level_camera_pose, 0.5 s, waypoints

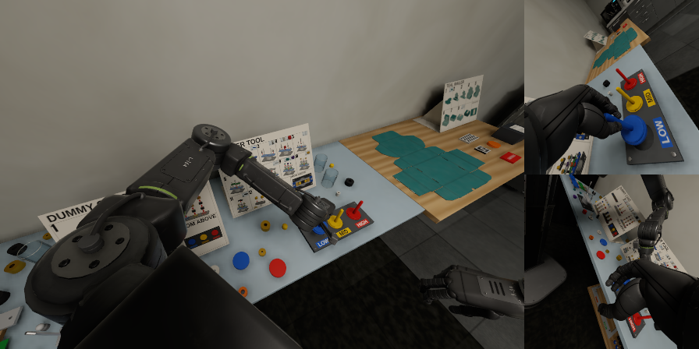R 353 424 56, 0 100 0, -87 0 49, 30, tips 13 18 104, 20 61 105, 5 61 105, -8 34 56, -18 33 50. L 203 529 300, 10 99 10, -71 13 -69, 4, tips 13 -30 105, 20 -45 105, 5 -48 105, -8 -35 48, -18 -35 44. Base. Head 35 46. Camera 655, 0 72 69, 100 0 0
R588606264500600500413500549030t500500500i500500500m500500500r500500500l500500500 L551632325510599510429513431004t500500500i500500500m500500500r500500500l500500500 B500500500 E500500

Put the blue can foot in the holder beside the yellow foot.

Rm500500499 L551639325510599510429514431000t501493498i499504499m500503499
